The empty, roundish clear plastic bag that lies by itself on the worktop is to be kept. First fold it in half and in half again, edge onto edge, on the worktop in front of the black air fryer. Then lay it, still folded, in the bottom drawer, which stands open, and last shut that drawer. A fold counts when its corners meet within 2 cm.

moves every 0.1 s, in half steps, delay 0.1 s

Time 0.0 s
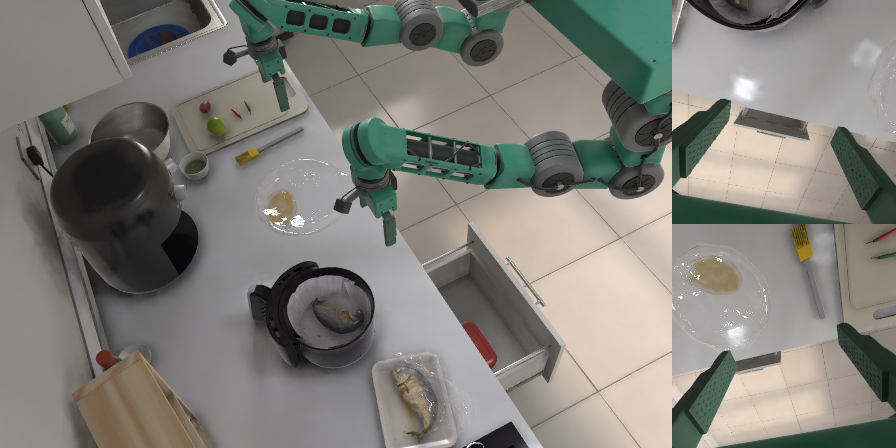C556 R433787538500600500457500590104e519757556 L490796446500600500457500590104e577769455

hold
B501496500
B503486500
B506473500
B509461501
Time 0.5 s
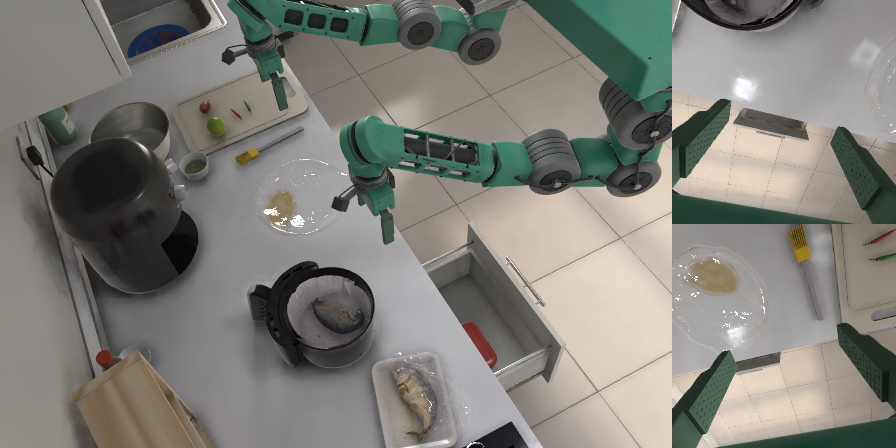C556 R431787541500600500457500590104e518757558 L488796448500600500457500590104e576769457

B511451501
B513443501
B513440501
B513440501
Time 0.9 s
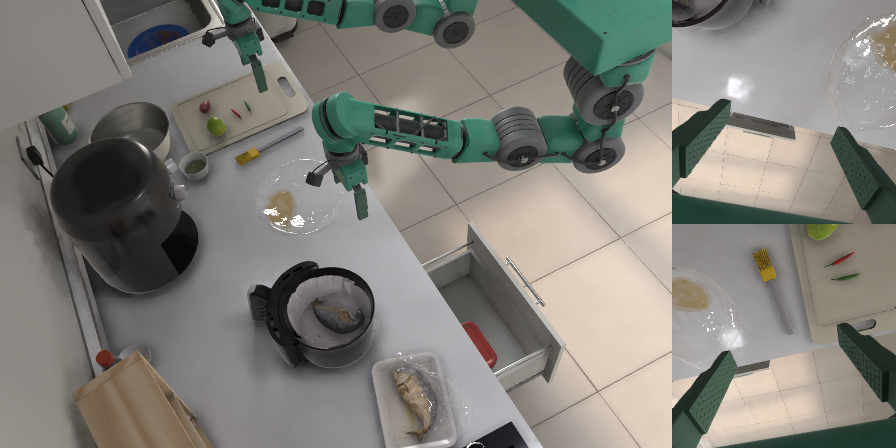C556 R416787559500600500456500590104e505757574 L474796466500600500456500590104e563769473

B512445501
B511451501
B509461500
B507472500
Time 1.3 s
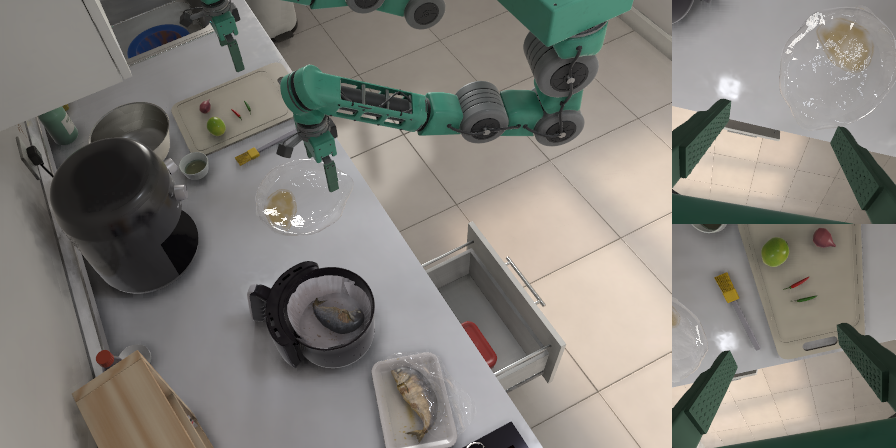C556 R401786578500600500456500590104e489757594 L459796485500600500456500590104e548769493

B504485500
hold
hold
hold
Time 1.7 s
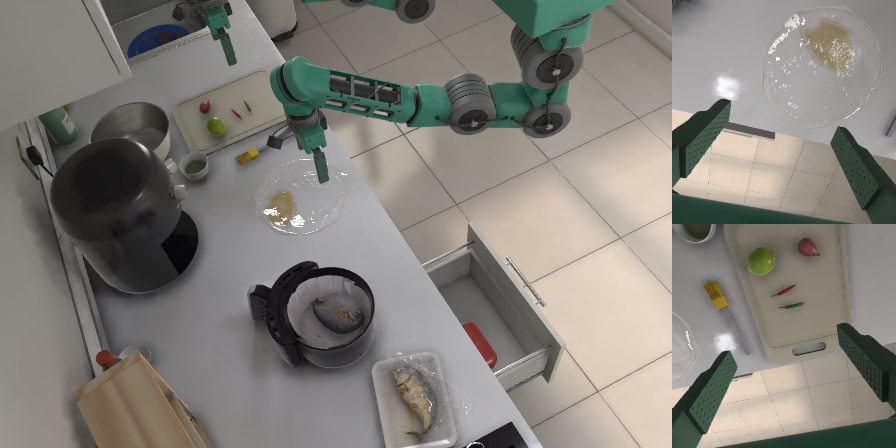C556 R397786582500600500456500590104e483757600 L455796490500600500456500590104e542768500

hold
hold
hold
hold
R511524454500486500491e502526484 L498514502499514506500e498500500
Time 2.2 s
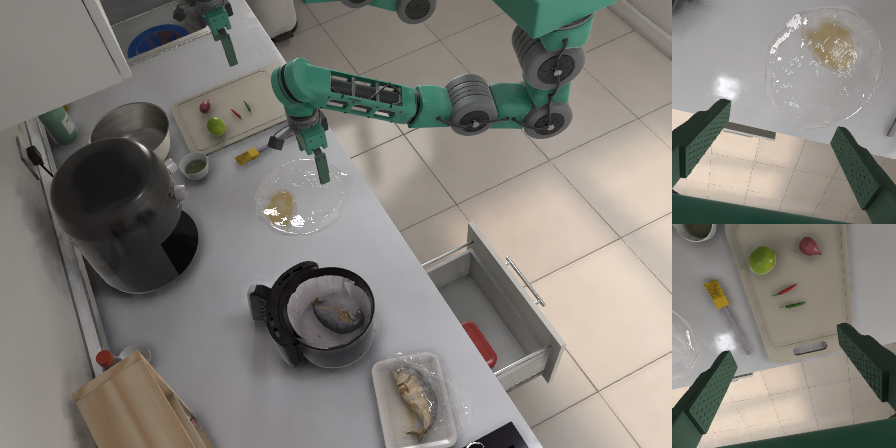C556 R397787582500600500456500590104e484757600 L456796489500600500456500590104e543769499

R521546409500472500482 L495528507500526514500
R531560390500468500500 L499534506500530518500
R528556392500468500473 L497532508500530518500
R526556392500468500500 L493532511500532518500
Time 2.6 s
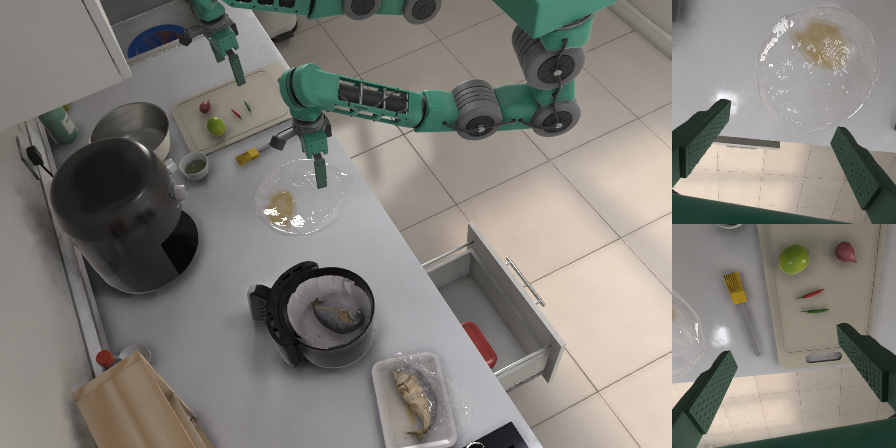C556 R402796563500600500440500580098e485766593 L455801491490599501474497596104e548777500

R526552392498468500474 L493532509500530518500
R528556392498468500500 L497534508500530516500
R526556392500468500483 L497534508498530516497
R526556392500468500500 L495532511498532518500
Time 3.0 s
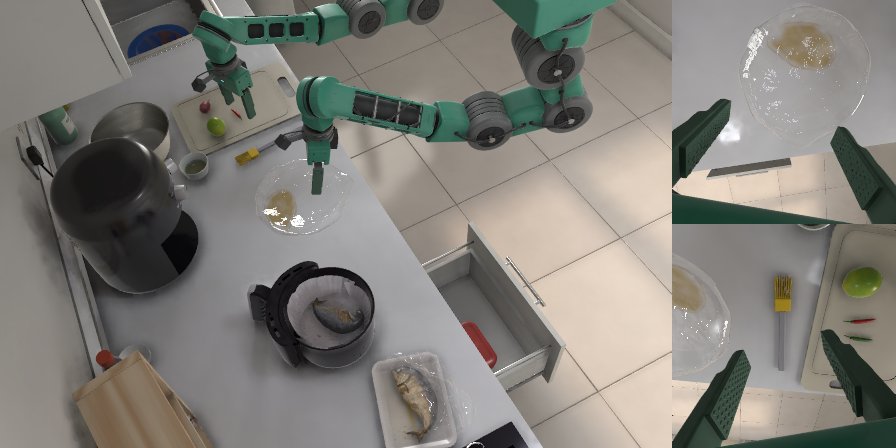C556 R407807543500600500424500565068e486771586 L454808492479598504494495600104e553784500

R526554392498468502488e501512458 L495532511500532518500
R526554394498468502500 L495532511500530516500
R524550398498470500500 L495532511500530516500
R515530436498480500500 L495530509500530518500
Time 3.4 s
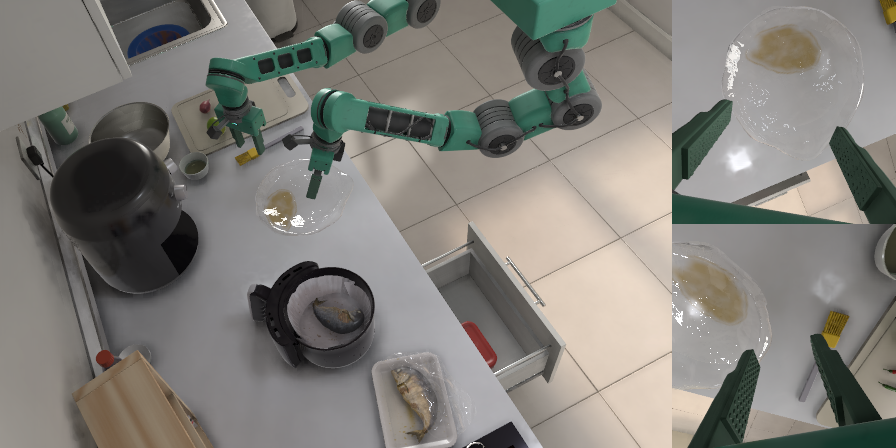C556 R414821517500600501410500543050e485775574 L453816495467594510521497598101e561793501

R503510477 L497530508500528516500
L499520510501518510500
hold
hold
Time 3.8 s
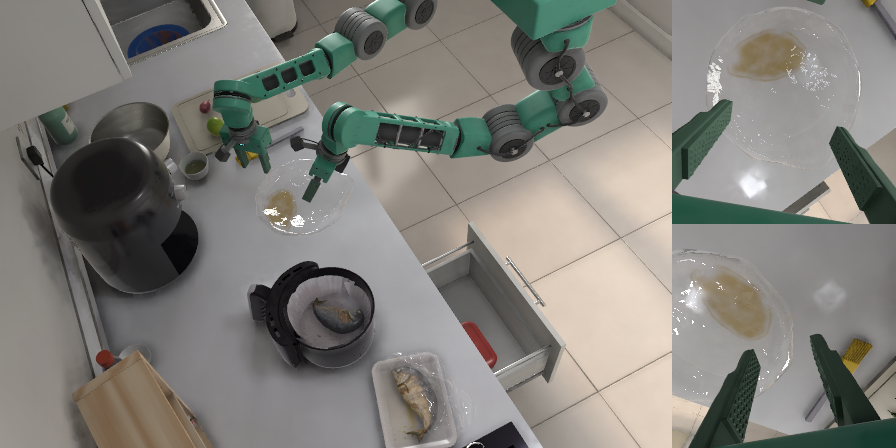C556 R415823512500600500407500537050e485775572 L452821497461591516537500593101e565796501

hold
hold
hold
R498534502 L483536508
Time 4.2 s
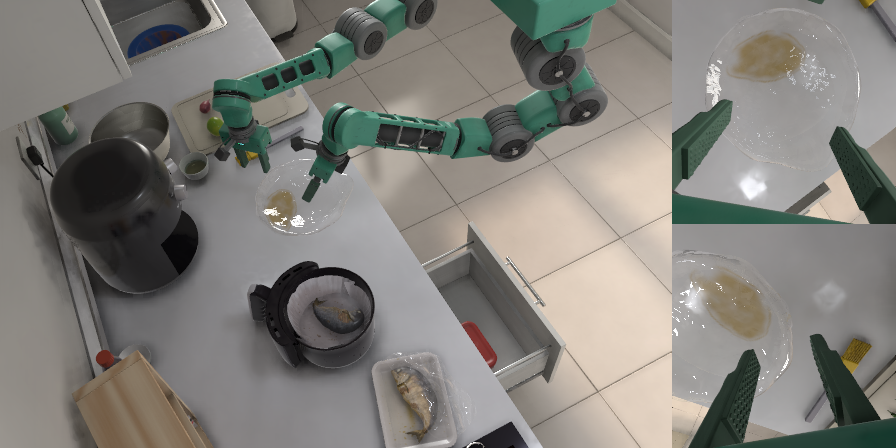C556 R415823512500600500407500537050e485775573 L452820497461591516537500593101e565796501

R498568504 L464574516
R499586506 L458590521
R496578502 L458584519
R498566500e502518504 L469574514
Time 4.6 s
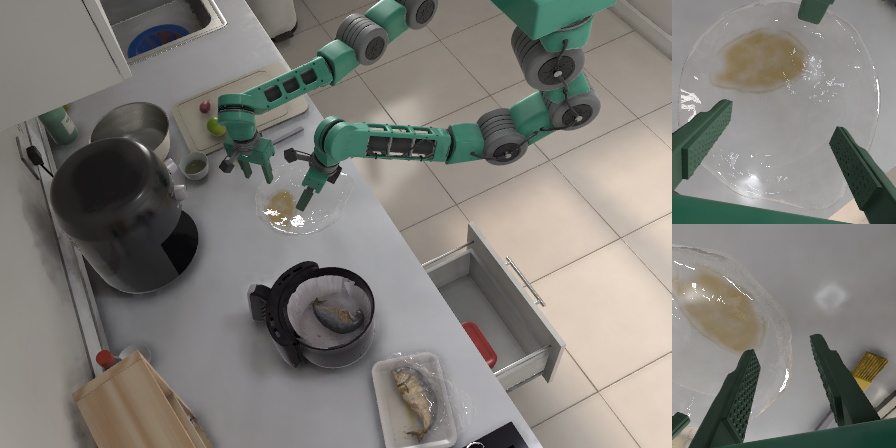C556 R414839512500600500407500537050e486782573 L444837500461591516537500593101e560799501

R500548500500500500487 L483558508
R506526499 L495532505
R512510497498500500475
R513500494
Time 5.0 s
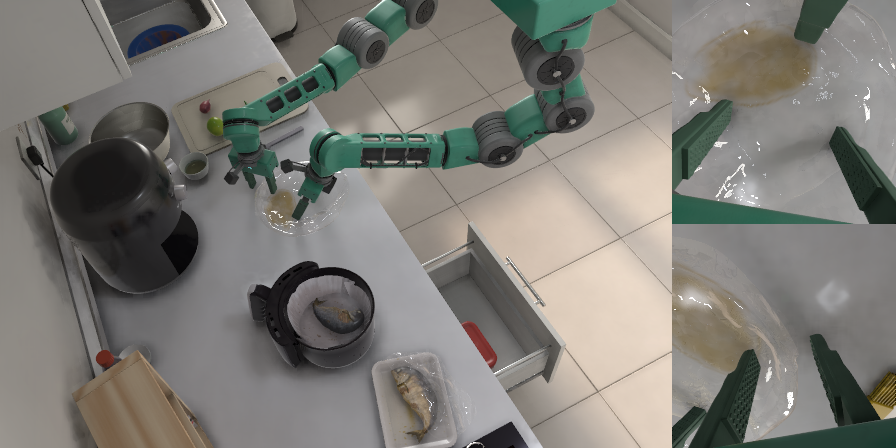C556 R415846512501600500407500537050e486783574 L441844501461591516537500593101e560801501

R513500494500500500462 L502506500
R513500494
R513500494500500500490
R513500494500500500490
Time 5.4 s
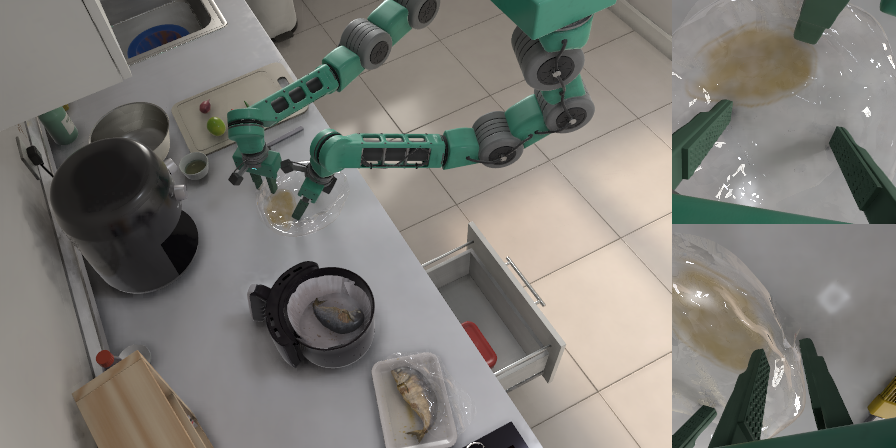C556 R418846511500600500407500537022e488785574 L442844501460590516537500593101e560801501

R513500494500500500490
R510500497500500500493
R506500499500500500494
R502498500500500500481
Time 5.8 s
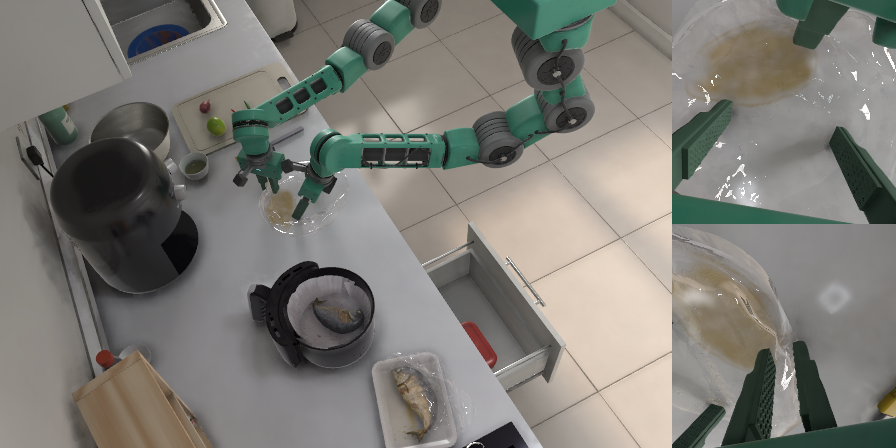C556 R420846510500600500407500537015e490785574 L442844501460590516537500593101e560801501

R502496500
R504482500497500494500
R506468497497500488500
R506460497494500487500
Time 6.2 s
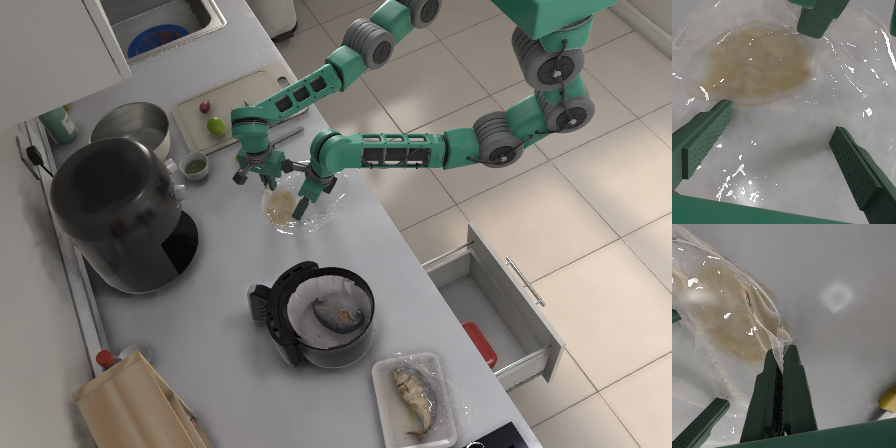C556 R421843510503600499407503537002e489785574 L442844501460590516537500593101e560801501

R508460497494500487500
R514462496494500487500
R517462494494500487500
R519464492494500485500
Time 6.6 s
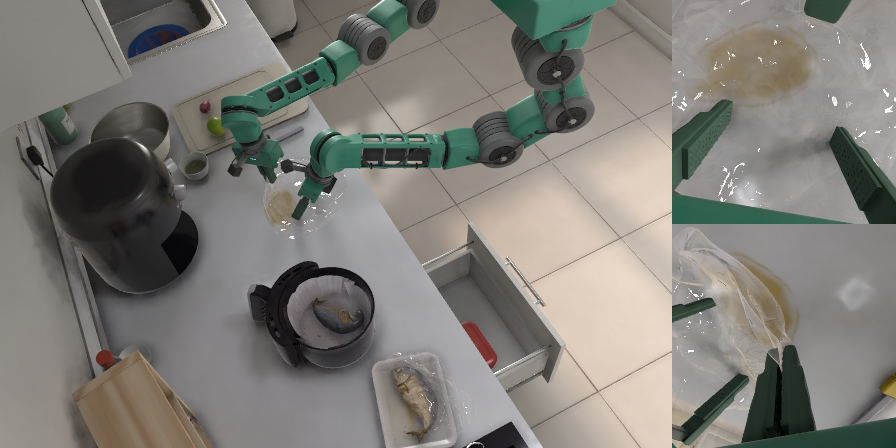C556 R424835509513599494408514537001e487781574 L441844501460590516537500593101e560801501

R521466491494500485500
R525470489494500485500
R531474488494500485500
R533476486494500485500
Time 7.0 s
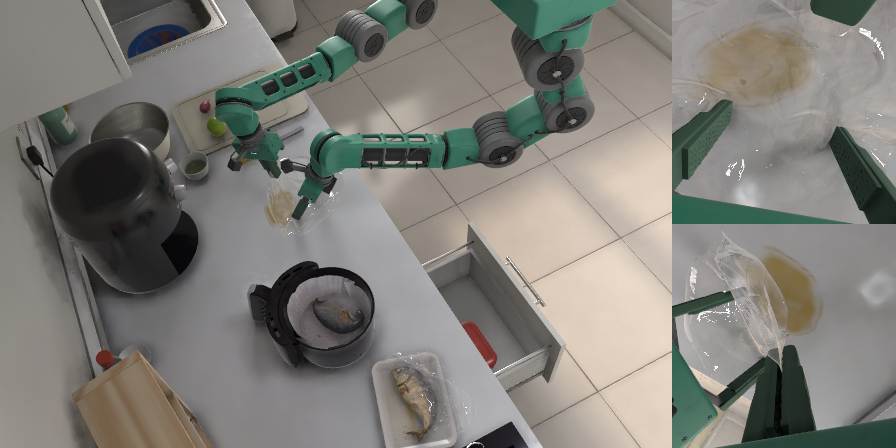C556 R430828506525596489411527536001e486777574 L441844501460590516537500593101e560801501

R531478486494500487500 L504502500
R519484492497498490500 L512484497
L519460494
L521444491
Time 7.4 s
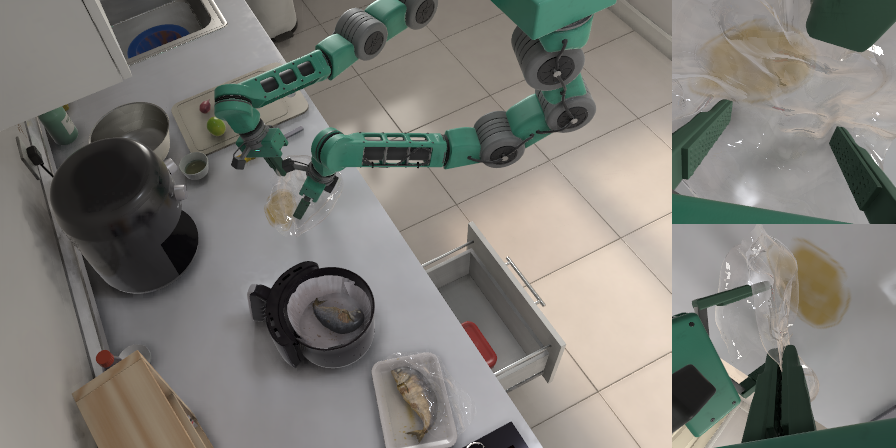C556 R434825504532594487413534535001e485776573 L444840501460590516537500593101e561800501

L521448491
R500500500 L513470494
L504488498
hold
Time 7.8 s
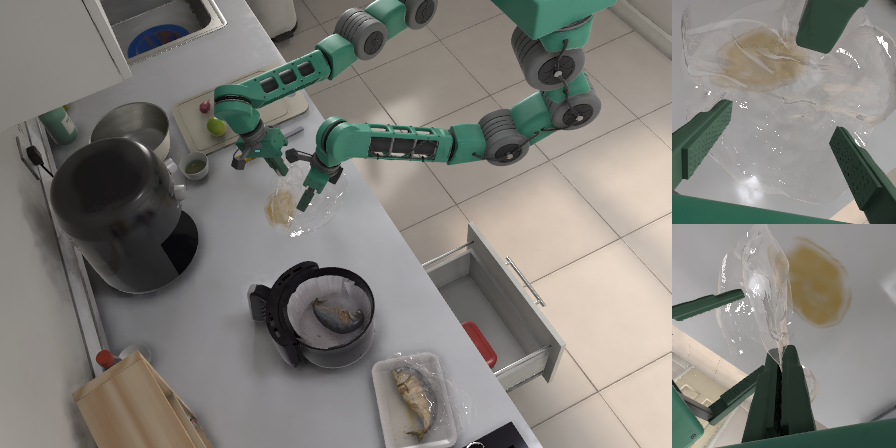C556 R434825504532594487413534535001e485776573 L447833499461591516537500593101e563799501

hold
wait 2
L531488470494506499493
R502500500500500502500 L559476439486510500488
R513498494506500513500 L574470425484510500500
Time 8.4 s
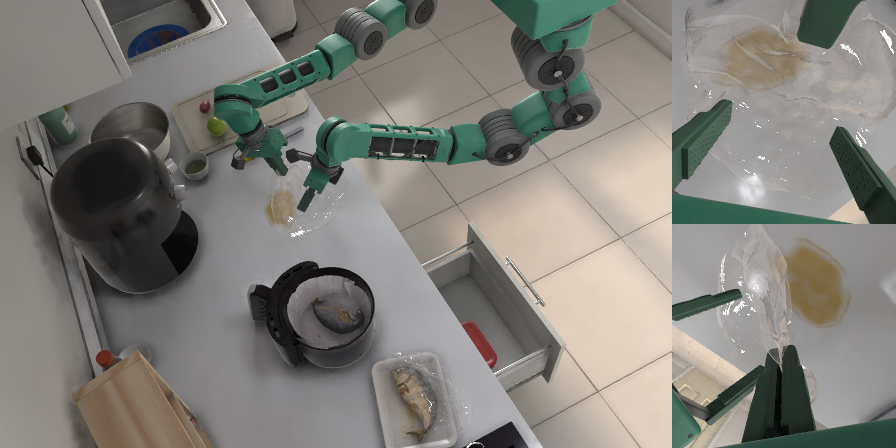C556 R434825505532594488413534535001e485776573 L449832497461591515538501592101e564799501

R521498491511500525500e520506500 L574474427484510498482e543504503
R523494489512500531500 L574472427484512498500
R523494491512500531500 L570470427486512500482
R525496491514500531500 L570470427484512500500
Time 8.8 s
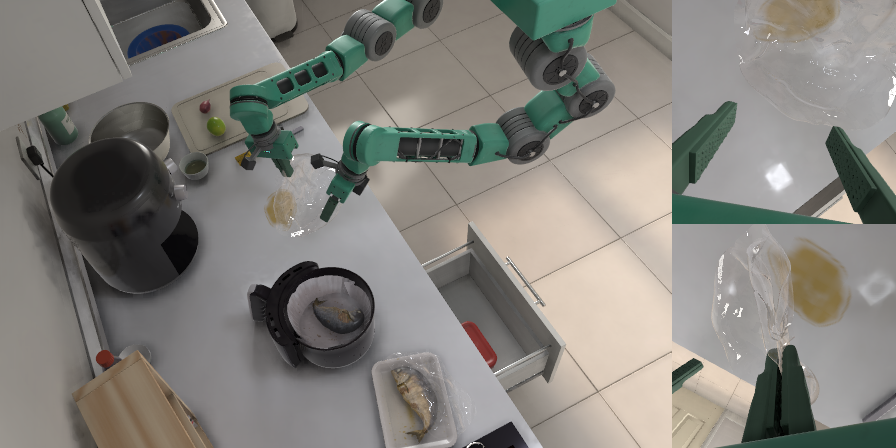C556 R437824503517598493409519536001e492778573 L465826481462592507546512588088e574799502

R525502491514500531500 L570472427484510498493
R523502489512500531500 L570470425484510498500
R523502491512500531500 L572470425484512498493
R523502491514500531500 L572470427484512498500
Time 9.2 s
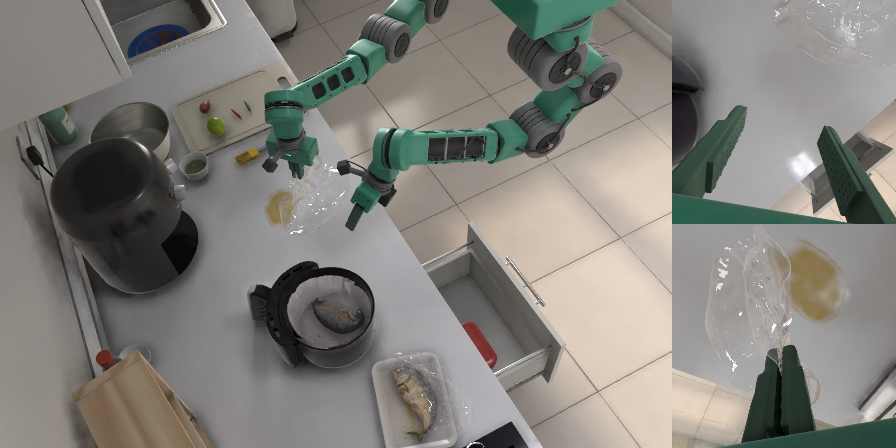C556 R443824501494600502407494537001e501782574 L480820465463593500553522582072e582797505

R525506489514500531500 L572470425484510498494
R523508489512500531500 L572472425484510498500
R523508491512500531500 L570470427484512500494
R523510491514500531500 L572470427484512500500
